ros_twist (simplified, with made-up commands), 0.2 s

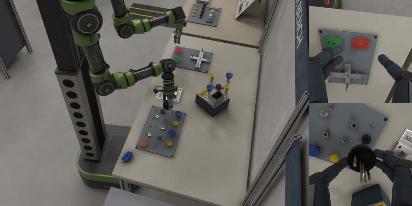R 420 -93 101, 0 -1 -100, -32 95 -1, 48, tips 0 -31 144, 12 33 147, -12 34 147. L 439 476 128, 0 0 -100, 17 99 0, 71, tips 0 45 146, 12 -43 147, -12 -43 147. Base. Camera 465 -1168 1374, -7 64 -76, 99 12 1

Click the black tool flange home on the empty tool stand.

right_twist: {linear: {x: 0.023, y: 0.232, z: -0.003}, angular: {x: -0.01, y: 0.00, z: 0.65}}
right_gripper: {position: 0.033}
right_thumb: {thumb_x: 0.000, thumb_y: 0.000, thumb_z: 0.000}
right_index: {index_x: 0.000, index_y: 0.000, index_z: 0.000}
right_middle: {middle_x: 0.000, middle_y: 0.000, middle_z: 0.000}
left_twist: {linear: {x: 0.000, y: 0.002, z: -0.001}, angular: {x: 0.00, y: 0.00, z: 0.00}}
left_gripper: {position: 0.072}
left_thumb: {thumb_x: 0.000, thumb_y: 0.000, thumb_z: 0.000}
left_index: {index_x: 0.000, index_y: 0.000, index_z: 0.000}
left_middle: {middle_x: 0.000, middle_y: 0.000, middle_z: 0.000}
cmd_vel: {linear: {x: 0.000, y: 0.000}, angular: {z: 0.00}}
